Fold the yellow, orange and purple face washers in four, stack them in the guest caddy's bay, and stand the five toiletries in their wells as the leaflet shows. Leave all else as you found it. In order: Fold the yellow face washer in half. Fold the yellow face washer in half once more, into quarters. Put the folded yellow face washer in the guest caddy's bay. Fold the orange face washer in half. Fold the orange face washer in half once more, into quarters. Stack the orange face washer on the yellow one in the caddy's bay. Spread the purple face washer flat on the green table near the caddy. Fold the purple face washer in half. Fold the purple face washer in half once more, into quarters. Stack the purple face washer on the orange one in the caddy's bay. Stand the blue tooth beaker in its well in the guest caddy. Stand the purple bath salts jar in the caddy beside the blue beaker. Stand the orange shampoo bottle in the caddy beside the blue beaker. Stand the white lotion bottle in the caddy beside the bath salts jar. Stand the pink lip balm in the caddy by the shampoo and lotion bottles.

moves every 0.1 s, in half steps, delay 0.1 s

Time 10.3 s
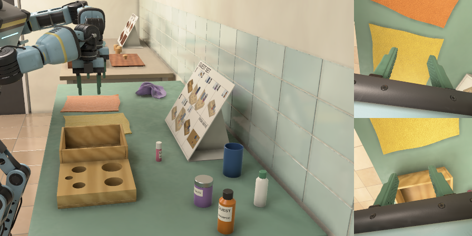C519 R418602615500600500597500524056e364564563 L411602683500600500597500524056e379539753

R559558529500498500496 L545554505500498500496
R570566535 L552564505
R573568537498498499497 L553568507500500497497
R571570536 L554568509
R570568535 L552566508501498498500
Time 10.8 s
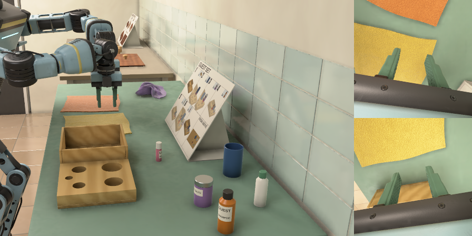C519 R434617623499600500597501526046e373570577 L423617684500600500597500525046e382549748

R559568529 L543566506
R544566522 L533562503
R526560513501498498500 L519558502498500499500
R512550504 L507550501
R503538500 L501538498
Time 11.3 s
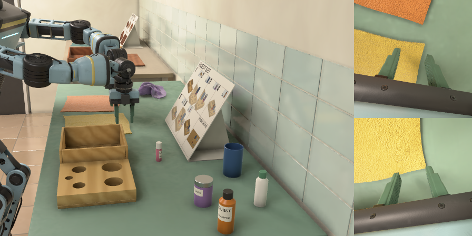C519 R447635630499600500596501526046e378575596 L433634686500600500597500525046e382561740

R502524501 L500524500
R500512500 L500512500
R500504500
hold
hold
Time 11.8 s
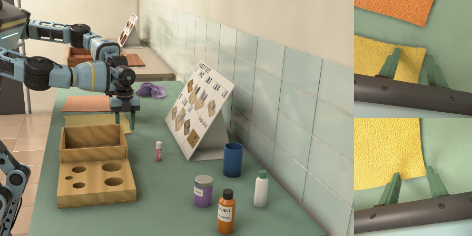C519 R448641630500600500596500527046e378578598 L434640686500600500597500525046e382565739

R500500500
R500504500 L500504500
R500506500 L500506500
R500506500 L500508500
R500506500 L500506500
R500506500 L500506500
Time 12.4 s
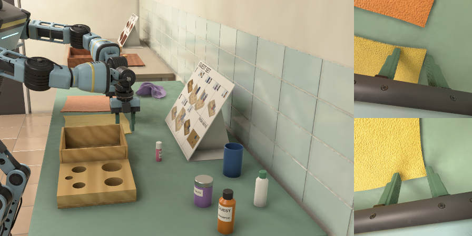C519 R448642630500600500596500527046e378579598 L434641686500600500597500526046e382565739

R500506500 L500506500
R500506500 L500506500
R500506500 L500506500
hold
hold
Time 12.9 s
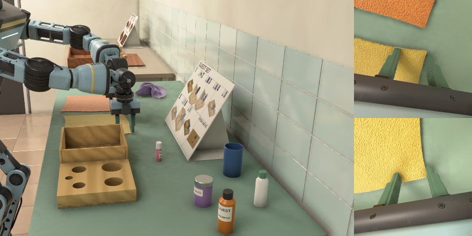C519 R448644630500600500596500527046e378579599 L434643686500600500597500525046e382566739

hold
L500502500
R500504500 L500504500
R500506500 L500506500
hold
L500506500
R500506500
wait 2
R500506500500500500490 L500506500500500500490
R496506499 L496506499
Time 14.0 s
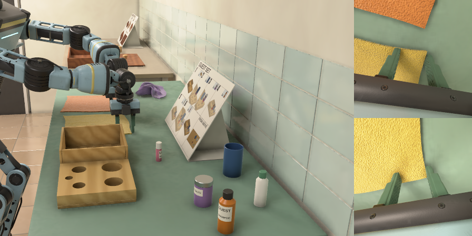C519 R448644630500600500596500527046e378579599 L434643686500600500597500525046e382567738

R494508498500500500490 L491506498500500500490
R491508495500500500490 L491506498500500500490
R491506495500500500490 L491508498500500500490
R491508495500500500490 L491506498502500501490
R491508495500502500491 L490506497502500501490
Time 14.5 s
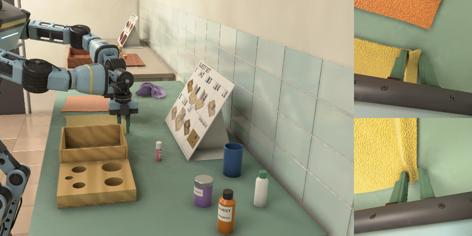C519 R446644629500600500596500527017e377580596 L432643685501600499597500526023e382566740

R491508495499502502492 L493508499500500500492
R492508497499500502500 L493508499500500500493
R494508498499500502495 L494506501
R494508498 L496506499
L496506499
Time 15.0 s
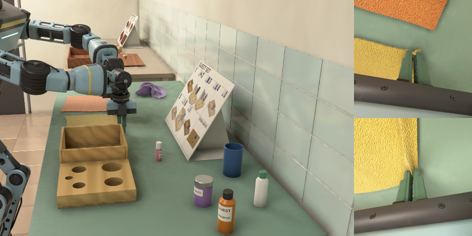C519 R444644629500600500597500526004e376581594 L430643685501600500597499526006e382566741

hold
R497508498
hold
R497506498
R492498497500500500500 L493496499
R487484494501498498500 L487482497501500498500
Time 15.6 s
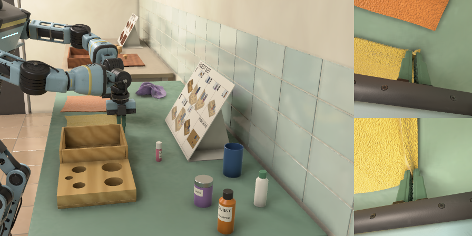C519 R444644629500600500597500526004e376581593 L430643685501600500597499526006e382566741

R478460493502498497500 L479460494502500497500
R469440491502500494500 L471442492504500495500
R462436487503500492500 L463436489503500492500
R456440488505500491500 L456438488503500490500
R446448485504500488500 L446446485503500487500
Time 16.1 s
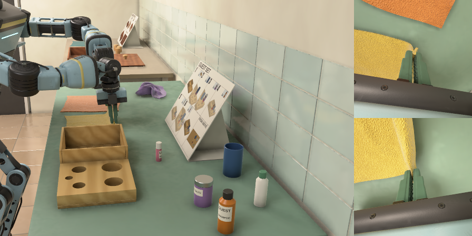C519 R436631626506600502596493526004e372579580 L422630683506600502596494526005e382557746

R437460483505500484500 L436458480505500484500
R432476479506500479500 L431476478508500481500
R428494478506500479500e441502423 L428494478506500479500
R429516480508500481500e436506429 L429514480506500479500
R437530483506498482500 L435528482506500482500
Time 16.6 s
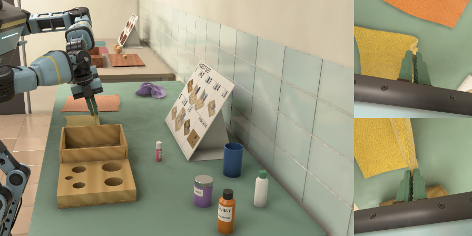C519 R418624622524597506594475525004e359578560 L404623678524597507594475525005e381546747

R446538485505498484500 L444538484506500487500
R454540487504500488500 L453540486503500490500e503512461
R465540490502500491500 L462540487502500491500
R471538492503500492500 L469538491502500494500
R477530494502500494500 L478530493501500496500
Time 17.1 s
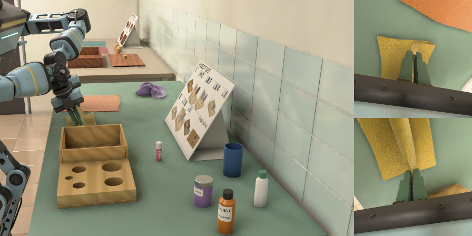C519 R405634619535593510590463525004e345581548 L390633674535593510590463524005e382548738

R485520496 L485518496
L493508499501500498500
hold
hold
R498500499501500498516 L498500499500500500515
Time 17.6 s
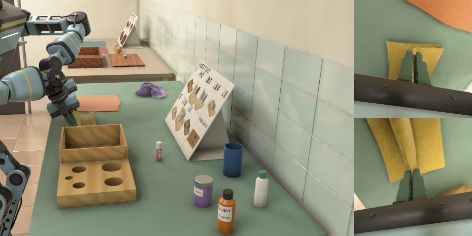C519 R402637618537592510589462525004e341583547 L387636673537592511589461524005e382551734

R497500498501500498535 L496500499500500500534
R492498497 L492498497
R488494498500500500515 L490494497500500500512
R485484496 L485482496
R485470496500502500505 L485466496
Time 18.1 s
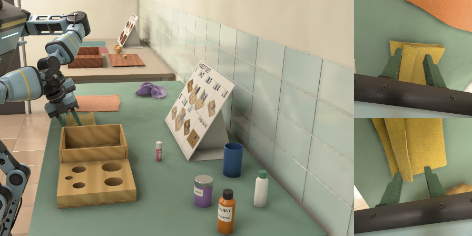C519 R400636617537592511589461524041e340582546 L386635672537592511589461524040e382551734

R490448497500506503500 L489442501
R496432499502512504507 L497420508
R508430503502520504500 L508406519e490436533
R515438510502526507509e538480517 L518408529500502503504e487436548
R512450517505534509500e543486526 L524424547499504504500
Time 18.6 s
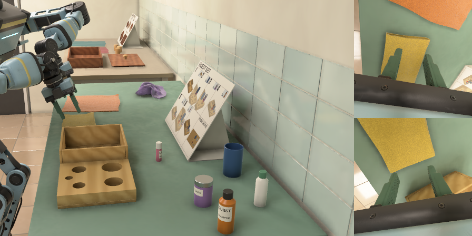C519 R399621617536593508592463513060e342578545 L385615675537592510589461524041e381540738

R503464528505540509509 L529444564499504507503
R492480539506546512500 L532466582498506512500
R485486544506550512508 L534480593499508514503
R481490549507550513500 L534486599498510516500
R479492549507550513509e547498550 L534486599498510516503
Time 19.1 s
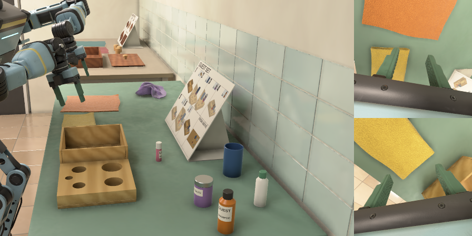C519 R398613626527596500592474472079e355577555 L394604695528596507594471518050e375533763

R480492548506552512500e545478546 L534486599499510514500
R480490548506552512509e542464541 L534486599499510514503
R480490548507552513500e537462540 L534486599498510516500
R480492548507552513508e533462539 L533488600498510516500
R480490551508550512500e530460539 L536486600499508514500
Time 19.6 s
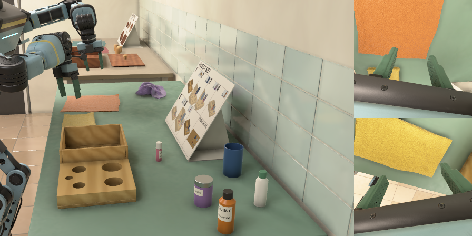C519 R393611640514599496570487430104e367572567 L403600723514599502598485509056e363536788

R480490551508550512505e526470538 L536486600499508514504
R480490548507550513500e522490540 L532486594497510513500
R482490545506546512500e518488535 L530486588498510512500
R485494534505534509500e513478523 L522490566500506510500
R491496521503522505500e507484511 L513494541499504507500
